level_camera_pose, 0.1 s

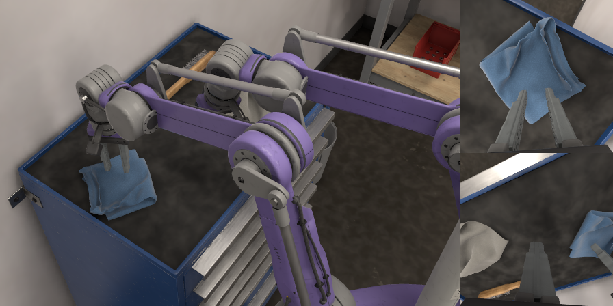R -26 891 799, -18 97 17, -88 -9 -47, 0. L -227 969 768, 0 100 0, -100 0 8, 30. Camera 1974, 2 77 64, 100 -2 0
R493723450482597517412491453000 L443742442500600500400500508030

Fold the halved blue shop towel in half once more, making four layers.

L441741440501600500400501503023
